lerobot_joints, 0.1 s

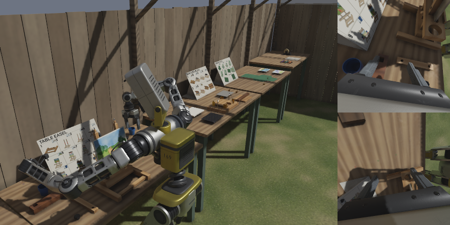R joints 125 37 -125 98 124 -83 -44, 420 -187 249, -18 -1 -98, -98 -3 18, 88. L joints 44 57 -31 66 -77 99 -87, 461 373 135, -3 -65 -76, -100 -2 5, 76. Torso joints 368. Base. Camera -760 1025 1036, 55 -75 -38, -81 -59 0
{"right_j1.pos": 125.4, "right_j2.pos": 36.5, "right_j3.pos": -124.9, "right_j4.pos": 97.9, "right_j5.pos": 124.1, "right_j6.pos": -83.0, "right_j7.pos": -43.6, "right_grip.pos": 80, "left_j1.pos": 44.5, "left_j2.pos": 57.0, "left_j3.pos": -31.1, "left_j4.pos": 65.9, "left_j5.pos": -77.4, "left_j6.pos": 99.3, "left_j7.pos": -86.9, "left_grip.pos": 69, "t1.pos": 368.2, "forward.pos": 0.0, "left.pos": 0.0, "turn_left.pos": 0.0}

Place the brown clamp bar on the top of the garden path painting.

{"right_j1.pos": 125.4, "right_j2.pos": 36.6, "right_j3.pos": -124.9, "right_j4.pos": 97.9, "right_j5.pos": 124.1, "right_j6.pos": -83.0, "right_j7.pos": -43.7, "right_grip.pos": 80, "left_j1.pos": 52.1, "left_j2.pos": 54.9, "left_j3.pos": -37.1, "left_j4.pos": 58.2, "left_j5.pos": -90.4, "left_j6.pos": 98.5, "left_j7.pos": -93.7, "left_grip.pos": 69, "t1.pos": 368.2, "forward.pos": -0.3, "left.pos": 0.0, "turn_left.pos": 0.0}
